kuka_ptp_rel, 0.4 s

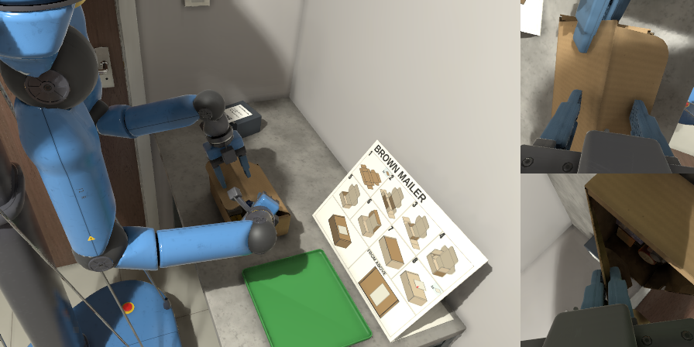R joints 4 -5 92 64 -71 36, 478 -55 935, 36 83 -43, -61 -14 -78, 9. L joints -30 -2 116 0 -95 -59, 427 16 969, 28 -16 -95, -96 -5 -27, 60. Torso joints 788. Base. Camera 135 -760 1726, 32 68 -66, 93 -35 9

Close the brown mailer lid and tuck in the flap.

R: PTP_REL {A1 0.10, A2 -1.49, A3 -0.39, A4 2.04, A5 2.48, A6 -5.78}
R: GRIP(0.2)
L: PTP_REL {A1 -1.67, A2 -2.90, A3 -3.17, A4 -4.52, A5 11.82, A6 1.85}
L: GRIP(54.7)
